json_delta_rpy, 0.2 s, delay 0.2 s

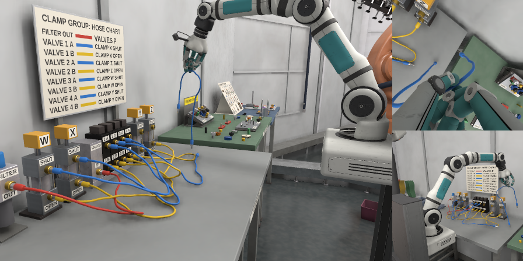R 749 -140 377, 41 -11 -91, -24 -97 1, 16, tips 0 -10 149, -20 6 93, 17 23 147, -6 8 148, 12 4 124. Base. Camera 160 1069 393, 40 -89 -22, -91 -41 1

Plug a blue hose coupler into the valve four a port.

{"arm": {"position": {"x": -9.6, "y": 13.3, "z": -11.2}, "rotation": {"roll": 0.2, "pitch": 0.6, "yaw": 0.3}, "grip": 0.01}}
